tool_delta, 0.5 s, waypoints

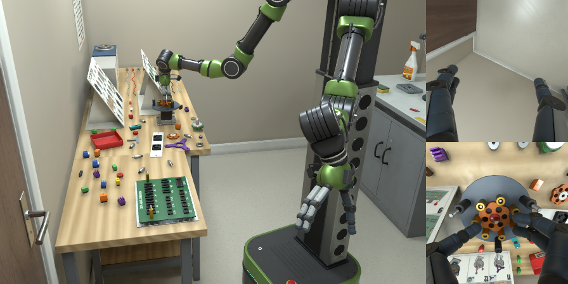R -238 735 2018, 0 100 -3, 23 -3 -97, 47, tips 0 -33 129, 12 32 131, -12 31 131. L 264 576 763, -15 88 -46, 87 33 35, 126, tips 0 75 145, 12 -74 147, -12 -74 147. Base. Camera 1654, 0 43 90, 100 -1 0

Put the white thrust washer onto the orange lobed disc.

R500502456500500500501t500499500i500500500m500500500 L485486460
